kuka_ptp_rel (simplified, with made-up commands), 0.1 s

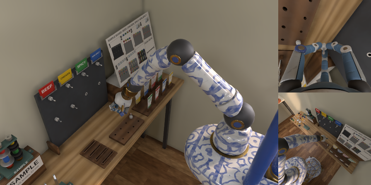R joints -9 43 -9 104 41 6 -34, 644 6 123, 48 -2 -88, 87 -4 48, 13, tips 0 -16 145, 11 7 145, -12 7 145. Torso joints 591. Base. Camera 38 791 1088, 39 -65 -65, -86 -51 0

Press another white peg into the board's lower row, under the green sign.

PTP_REL {A1 5.08, A2 0.06, A3 6.88, A4 1.62, A5 -2.29, A6 -6.35, A7 -0.15}
GRIP(0.0)
SET_index({index_x 1.1, index_y -1.1, index_z 0.1})
SET_middle({middle_x 0.2, middle_y -1.0, middle_z -0.8})
